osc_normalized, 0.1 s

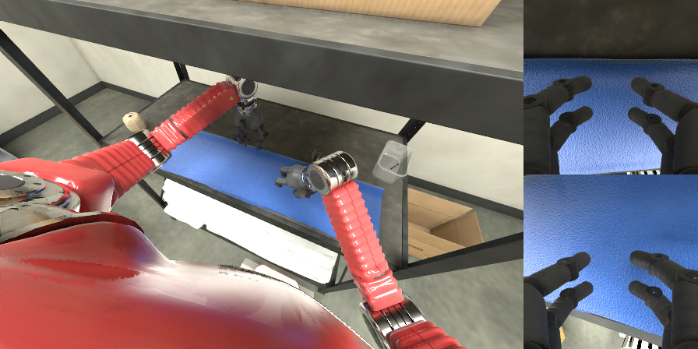R 419 80 932, 32 37 -87, 13 -93 -35, 39, tips 18 -28 147, 18 27 146, -18 28 146, -18 -28 147. L 540 276 929, 3 -10 -99, 3 -99 10, 39, tips 18 28 147, 18 -27 147, -18 -28 146, -18 28 146. Head 25 54. Camera 85 31 1436, 53 24 -81, 42 -91 0

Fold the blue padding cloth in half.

[-0.030, 0.073, 0.000, 0.018, 0.054, 0.023, 0.38, 0.000, 0.000, 0.000, 0.000, 0.000, 0.000, 0.000, 0.000, 0.000, 0.000, 0.000, 0.000, 0.021, -0.097, -0.028, 0.037, 0.016, 0.000, 0.38, 0.000, 0.000, 0.000, 0.000, 0.000, 0.000, 0.000, 0.000, 0.000, 0.000, 0.000, 0.000, 0.000, 0.000]
